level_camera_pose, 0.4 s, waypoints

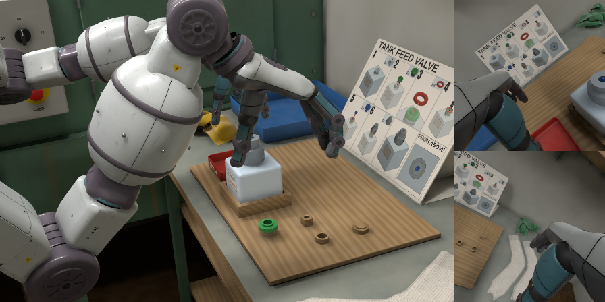R 57 408 856, 1 100 0, 98 -1 18, 119, tips 21 -13 152, 30 130 154, 6 130 155. L -5 568 1410, 0 100 0, -98 0 -19, 73, tips 22 8 153, 22 -117 156, 8 -54 93. Base. Camera 732, -3 43 90, 100 7 0
R514602464501600500598499518119t500500500i500500500m500500500 L499642603500600500402500481073t500500500i500500500m500500500 B500500500

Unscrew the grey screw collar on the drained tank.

L501630589500600500403500475051t500483500i500513499
